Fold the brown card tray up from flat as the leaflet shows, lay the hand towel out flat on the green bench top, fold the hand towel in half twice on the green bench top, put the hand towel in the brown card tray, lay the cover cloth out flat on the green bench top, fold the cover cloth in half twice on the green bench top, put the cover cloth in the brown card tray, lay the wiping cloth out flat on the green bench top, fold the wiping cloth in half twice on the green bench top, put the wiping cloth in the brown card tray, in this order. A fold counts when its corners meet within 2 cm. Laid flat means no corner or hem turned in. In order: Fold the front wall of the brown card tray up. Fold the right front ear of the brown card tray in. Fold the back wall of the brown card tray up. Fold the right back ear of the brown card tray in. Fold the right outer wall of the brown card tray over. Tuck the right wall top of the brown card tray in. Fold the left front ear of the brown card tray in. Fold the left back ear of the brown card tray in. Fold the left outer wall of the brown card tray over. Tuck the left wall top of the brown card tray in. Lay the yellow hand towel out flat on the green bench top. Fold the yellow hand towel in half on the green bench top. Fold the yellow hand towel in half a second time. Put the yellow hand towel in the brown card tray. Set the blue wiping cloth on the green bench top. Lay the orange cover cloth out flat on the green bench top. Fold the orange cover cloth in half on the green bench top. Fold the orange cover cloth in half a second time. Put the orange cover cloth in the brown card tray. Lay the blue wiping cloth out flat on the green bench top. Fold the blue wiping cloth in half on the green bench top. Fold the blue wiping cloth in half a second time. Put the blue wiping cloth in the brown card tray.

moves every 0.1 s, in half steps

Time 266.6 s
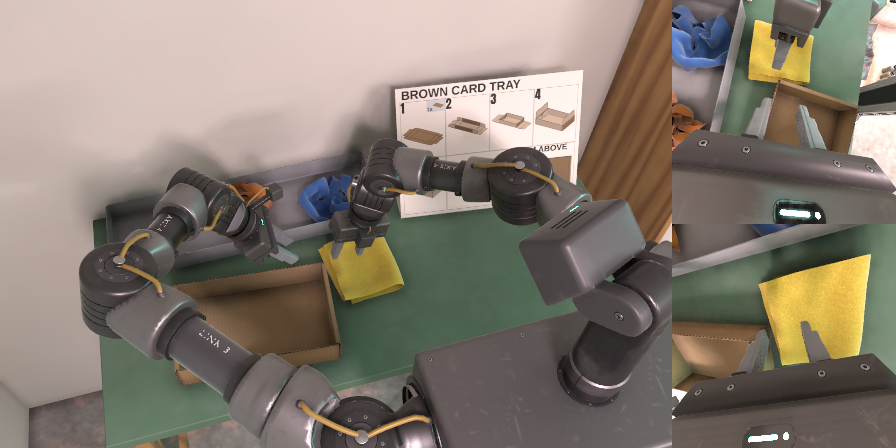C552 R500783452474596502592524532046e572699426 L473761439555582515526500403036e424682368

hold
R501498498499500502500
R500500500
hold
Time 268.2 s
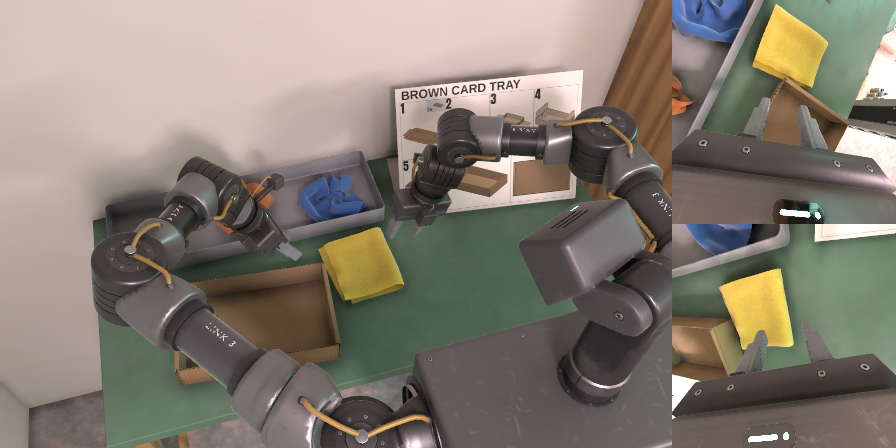C552 R532773459473596502591525532049e609693443 L474762441548587513550485415039e427682373

R580498514500500500492 L502506510485476505495
R570500514 L502508510482472506500
R560500510 L506508511482470506500
R549500508 L505510512483468507500
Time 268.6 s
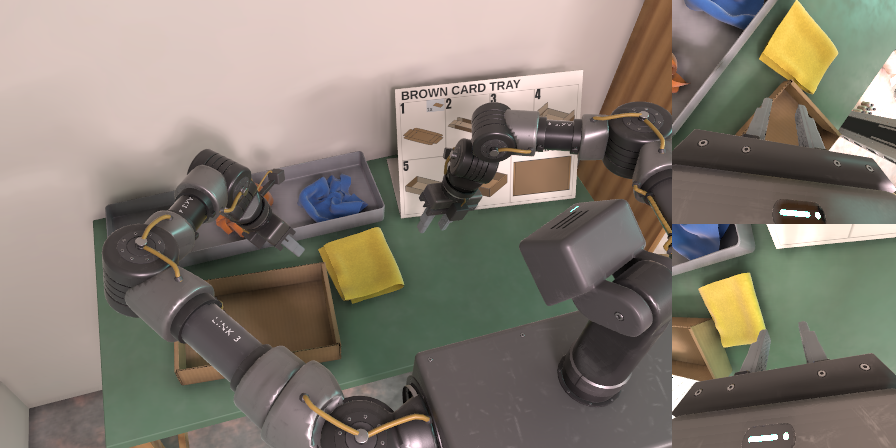C552 R547773461472596502591525532041e623693445 L474763443543590511566477428034e430683377

R539500507 L505512512483468507500
R523500504 L505516512483466507500
L509518514483466507500
L511520515483466507500
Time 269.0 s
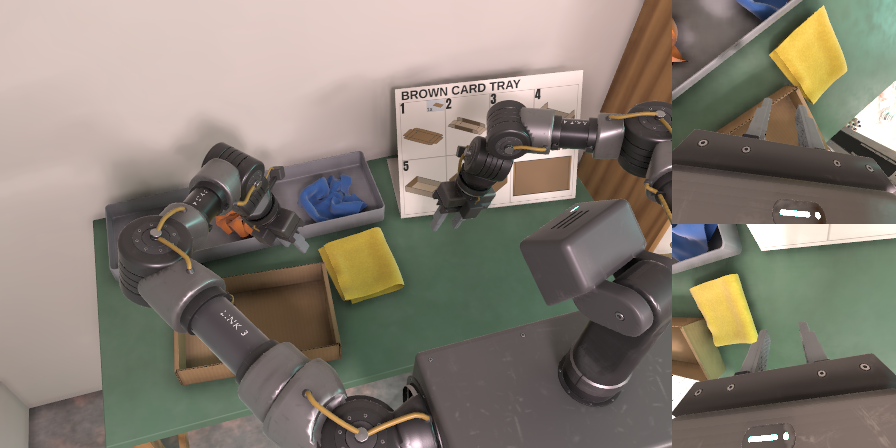C552 R552773462472596502591525532041e628693445 L475766446536593510582473449034e434684382

L512520516483464507503
L512520516485464508500
L515522516488466508500
L515524516488466508496
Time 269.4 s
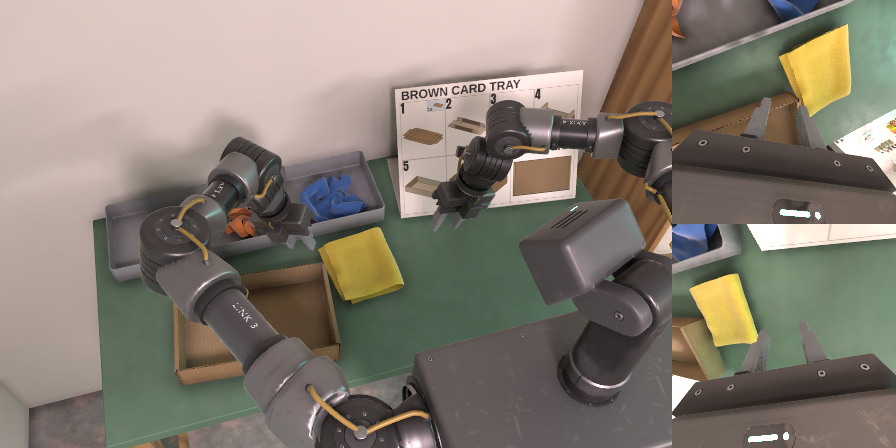C552 R552773462473596502591525532041e628693445 L478771449530595508593473473037e440686387

L515524519488468508500
L517524517489470506500
L518526516491470508500
L518524516492472506500
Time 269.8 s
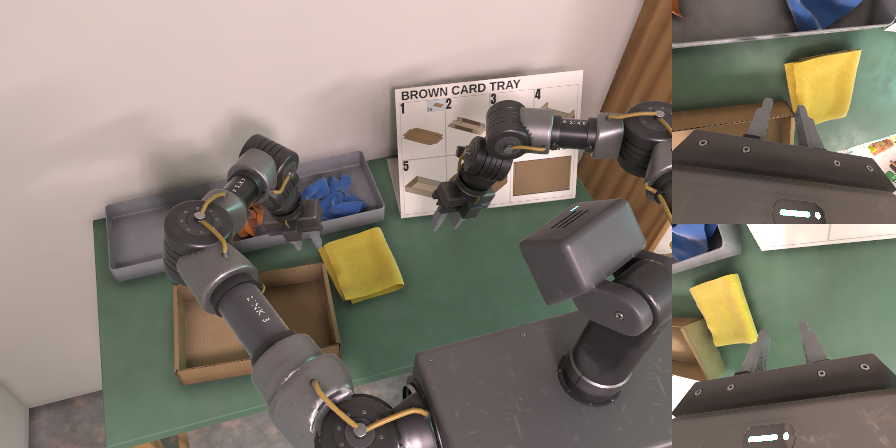C552 R552773462473596502591525532041e628693445 L481776453523597506597477497033e447690393

L517522514492474506500
L515522513493476505500
L515520513495478506500
L514518515496482505500
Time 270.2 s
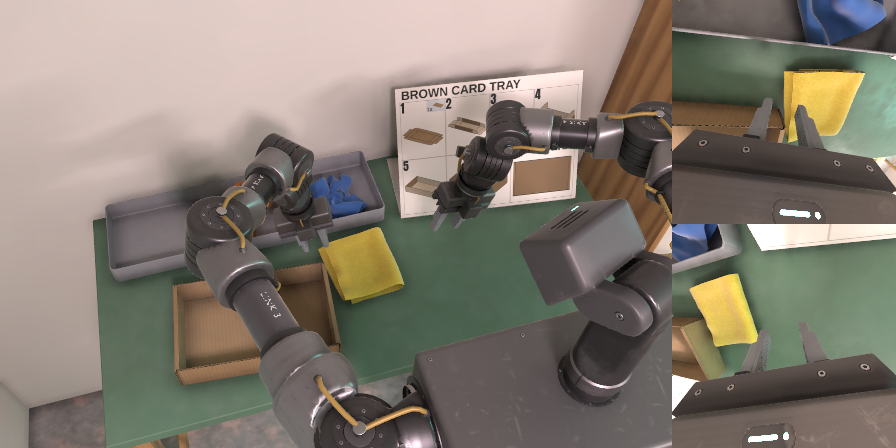C552 R552773462473596502591525532041e628693445 L484780456519598505597481515033e453693397

L514516512496484505500
L511516509496484505500
L511514509496484505500
L511514509497486503500
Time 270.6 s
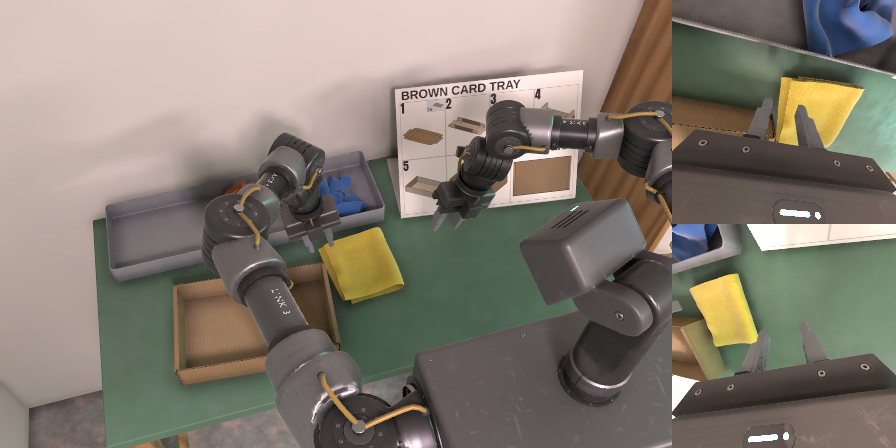C552 R552773462473596502591525532041e628693445 L487784458515599504595484526033e459695400

L511514509499488504500
hold
hold
hold
